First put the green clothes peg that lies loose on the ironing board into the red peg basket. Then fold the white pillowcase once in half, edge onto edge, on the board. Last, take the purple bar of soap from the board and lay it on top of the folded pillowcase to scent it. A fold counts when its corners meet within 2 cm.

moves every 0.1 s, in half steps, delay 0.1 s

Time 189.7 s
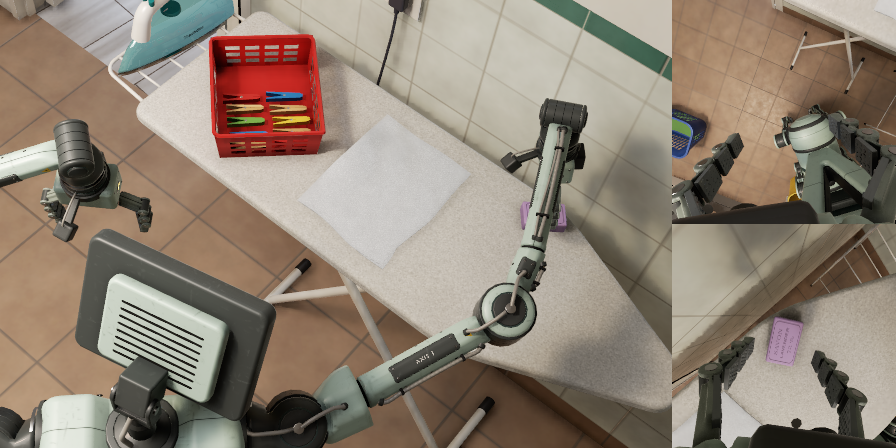C557 R625863500514599500497501400085e590826422 L437825458501599517600500493116e358791427

R504530501
R503530499
R503526499
R502522501
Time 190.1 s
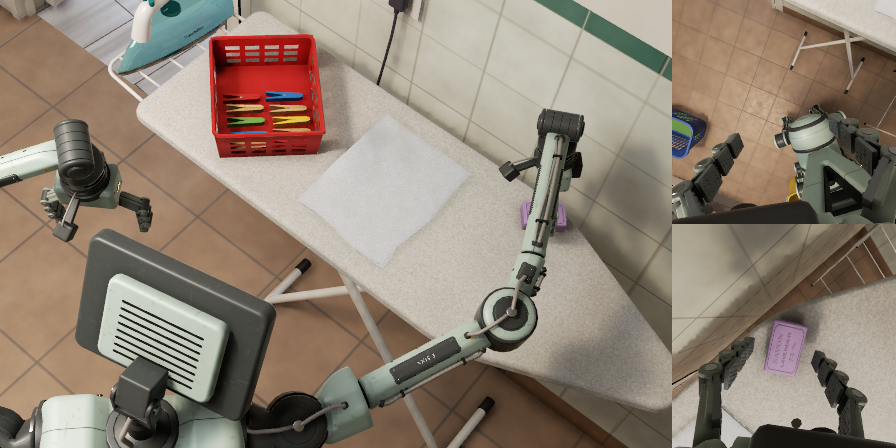C557 R626870500514599500497501400085e591829421 L437825458501599517600500493116e358791427

R500512500
hold
hold
R500500500
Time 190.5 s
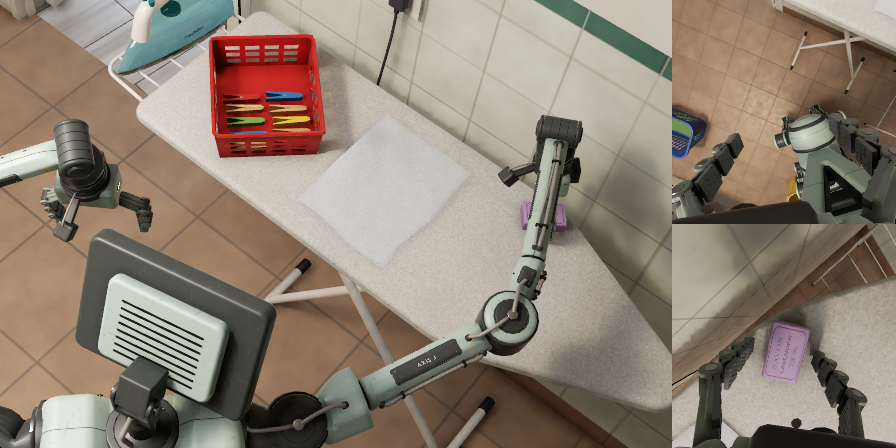C557 R626872500514599500497501400085e592829421 L437825458501599517600500493116e358791427

R502500501500500500460
R500500500500500500460
R500500500500500500460
R500500500
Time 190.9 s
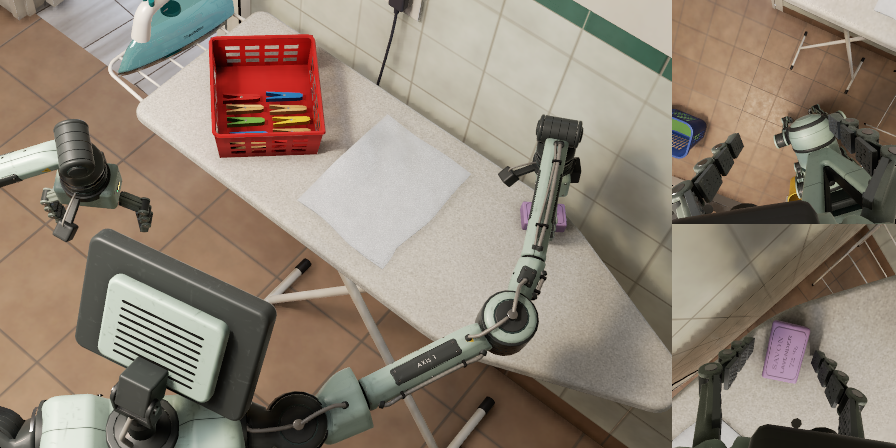C557 R626872500514599501497501400080e592829421 L437825458501599517600500493116e358791427

R500500500500500500462
hold
hold
hold
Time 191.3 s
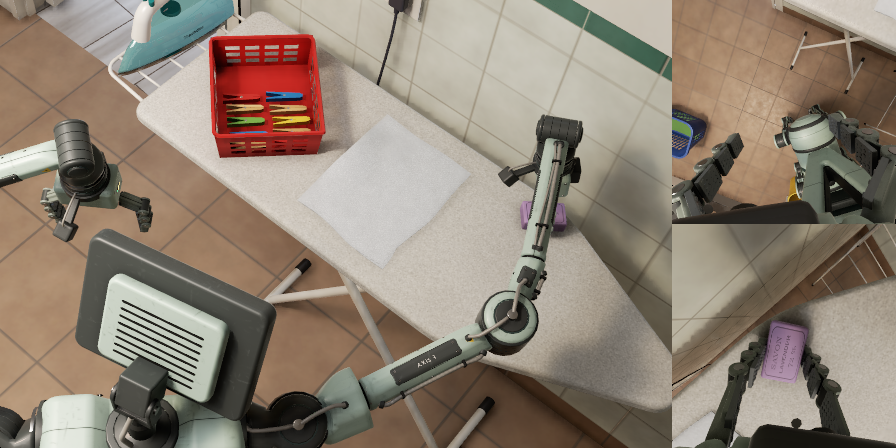C557 R626872500514599500497501400049e592829421 L437825458501599517600500493116e358791427

hold
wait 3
R497484501500498500500
R493470500500496500500e495482504
R490464500500494500500
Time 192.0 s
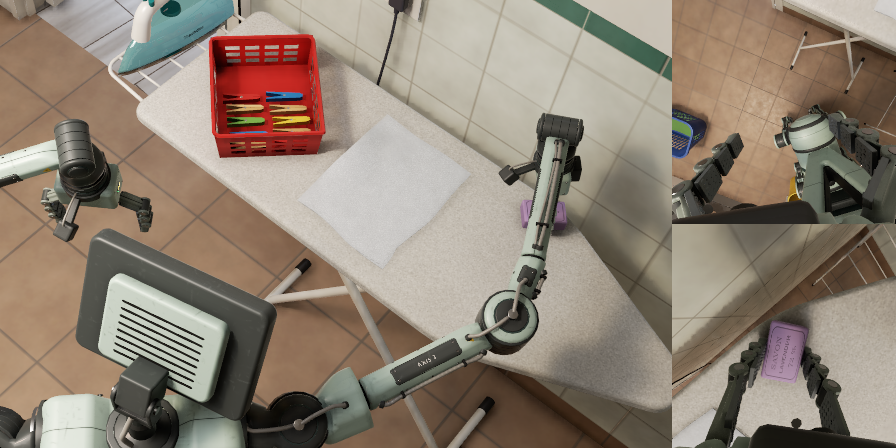C557 R625869501514599501499501400049e591827421 L437825458501599517600500493116e358792427

R489464502500494500500
R487474505500488500500
R484484506500482500500
R482486509500478500500
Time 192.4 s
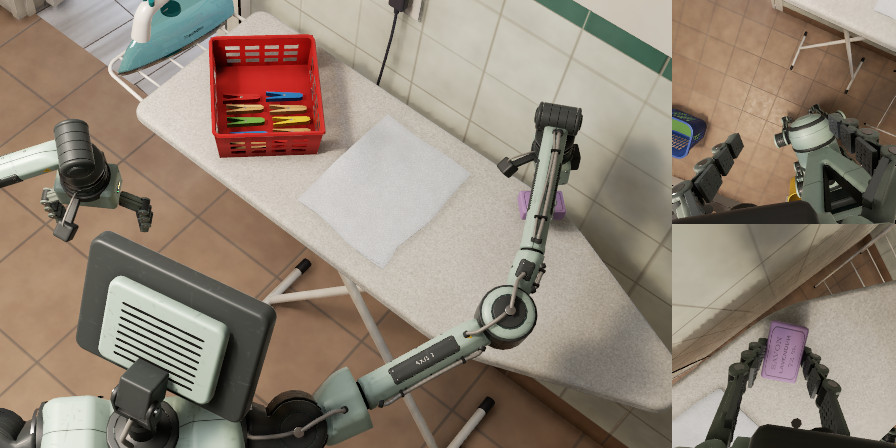C557 R622863501514599502508501400049e590826422 L437825458501599517600500493116e358792427

R481486514500478500500
R480488518500478500500
R479490520498478499500
R478492521500478500500
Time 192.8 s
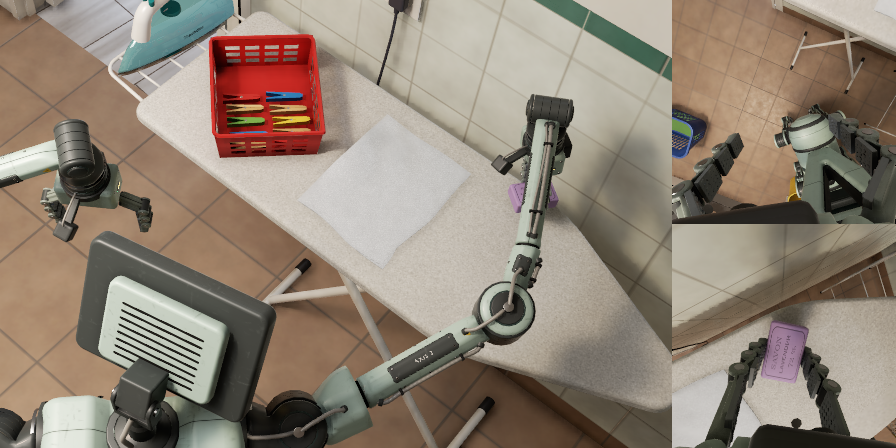C557 R618860505514599504526500403049e589824424 L437825458501599517600500493116e358792427

R477494526500478500500
R477496526500480500500
R476496525500482500500
R477498523500484500500
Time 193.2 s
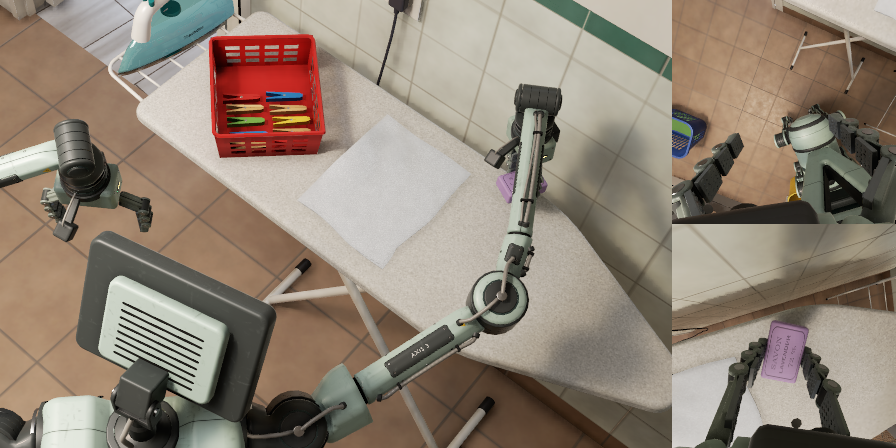C557 R613859511513599506541500409049e587823428 L437825458501599517600500493116e358792427

R481498521500486500500
R488498514
hold
hold
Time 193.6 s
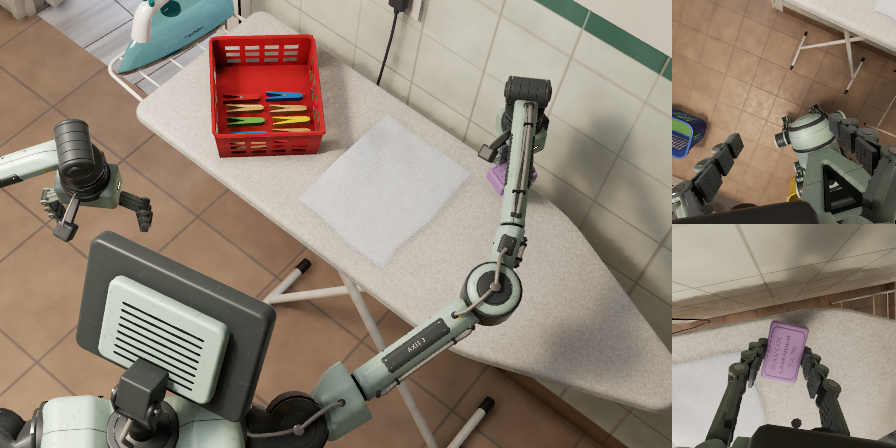C557 R610859514512599507546500411049e585823430 L437825458501599517600500493116e358792427

hold
R482498497500496500500
R463498497500492500500
R456498497500492500500
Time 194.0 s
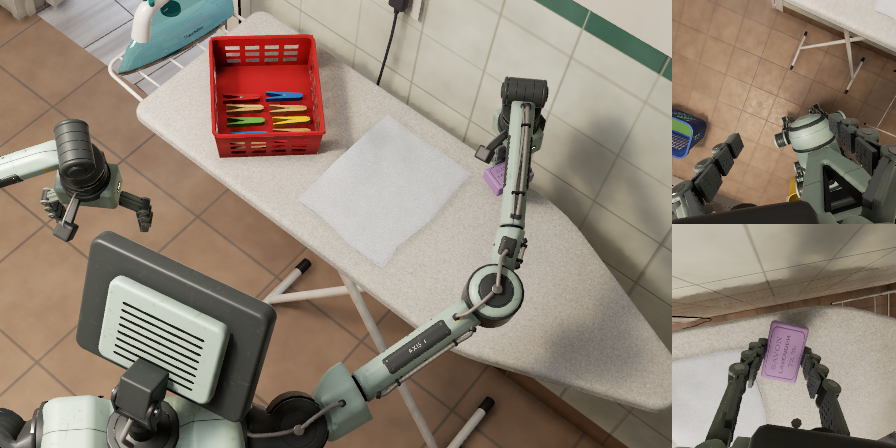C557 R606859513513599507549500413049e586823428 L437825458501599517600500493116e358792427

R453500497500492500500
R451500498499490502500
R446498497499488502500
R442498499499488502500
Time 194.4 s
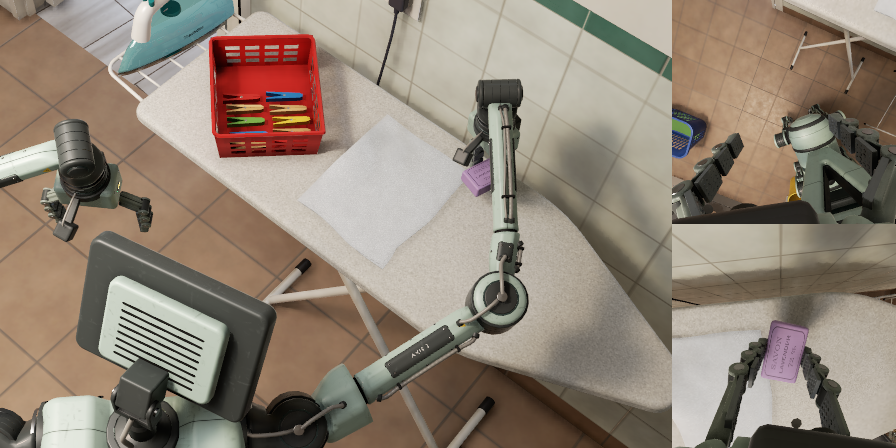C557 R595859513512599508555500417049e587824427 L437825458501599517600500493116e358792427

R442500499500490500500
R441500501500488500500e498494499
R441500501499488502500
R441498501501488503500
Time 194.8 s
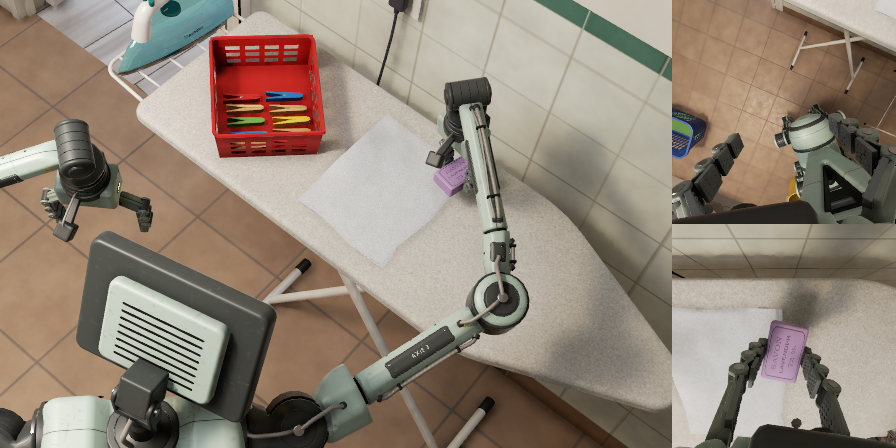C557 R582859513511599509562500422049e587824427 L437825458501599517600500493116e359792427

R440498502500486500500
R443500502500488500500
R443500502499488502500
R444502503499488502500
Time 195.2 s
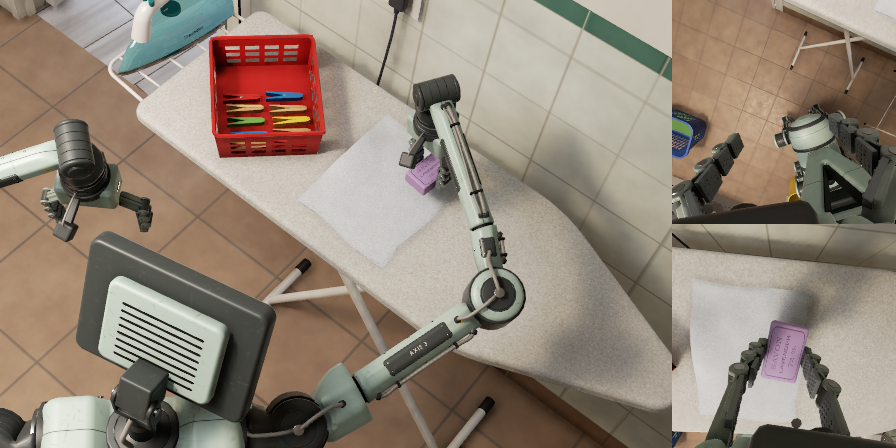C557 R569859513510599510570500429049e586823429 L437825458501599517600500493116e359792427

R446506504500490500500e489492512
R447514507500492500500
R448522508501492503500
R458530508501492503500
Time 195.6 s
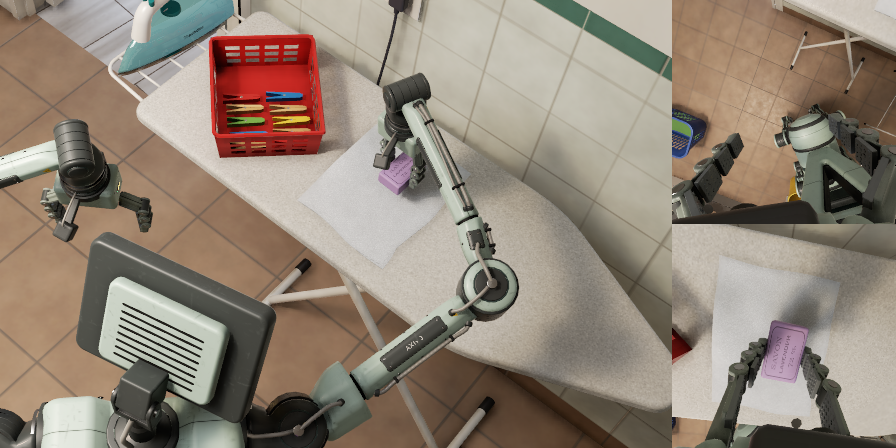C557 R557862515509599511575500434049e583823432 L437825458501599517600500493116e359793427

R475532505500492500500
R489534502
R496534499
R500520500
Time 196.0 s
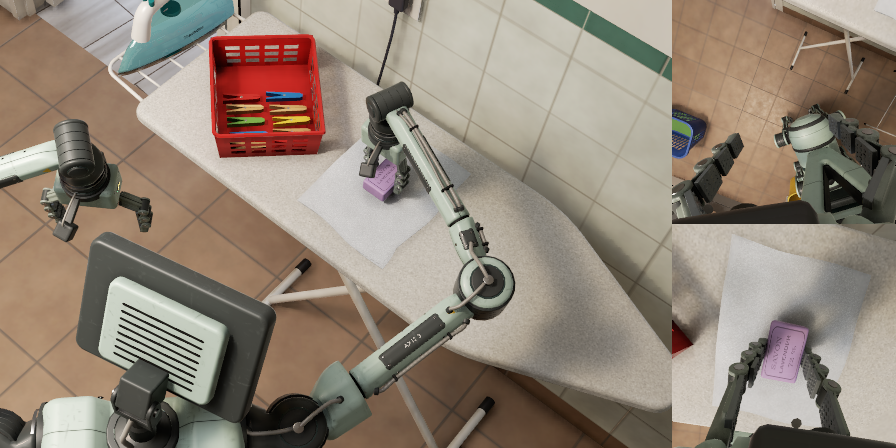C557 R553870515509599511577500436049e583825433 L437825458501599517600500493116e359793427

hold
hold
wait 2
R500502500
R501504498
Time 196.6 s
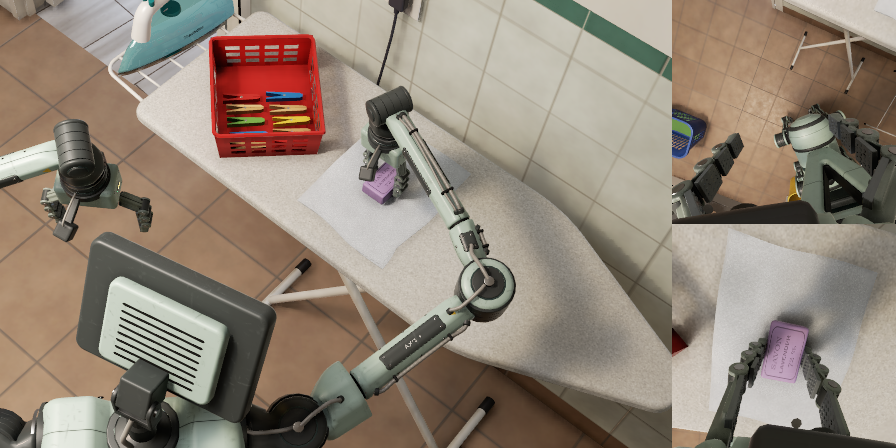C557 R553871516509599511577500436049e584826433 L437825458501599517600500493116e359793427

R501504498
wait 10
R500502500500500500526
hold
hold
hold
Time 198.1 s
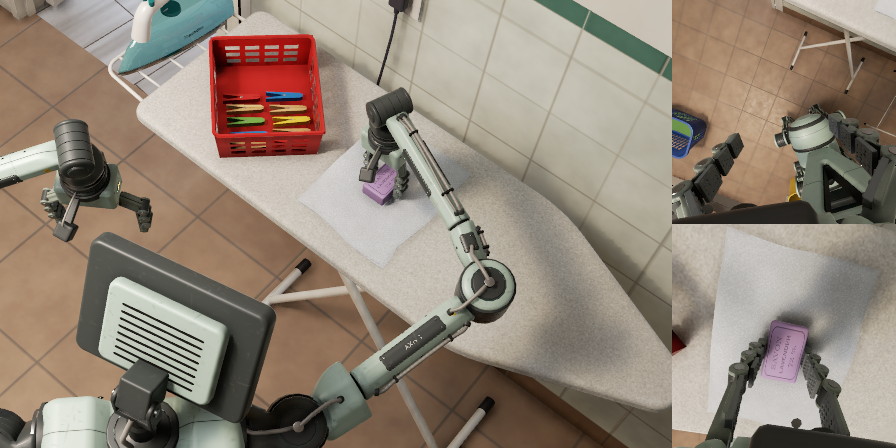C557 R553871515509599511577500436051e584826433 L437825458501599517600500493116e359793427

R500500500
hold
hold
hold
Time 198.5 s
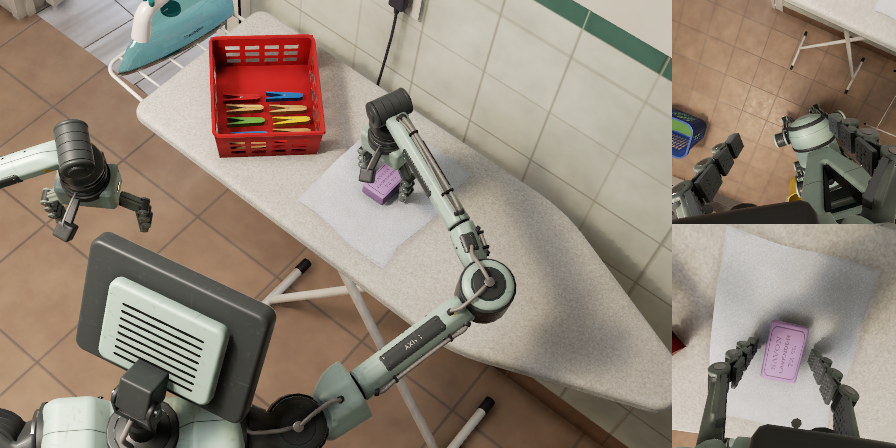C557 R553872515509599511577500436075e584826433 L437825458501599517600500493116e359793427

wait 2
R500498500
R500482500
R500464500
R498456499e493478503
R500456500
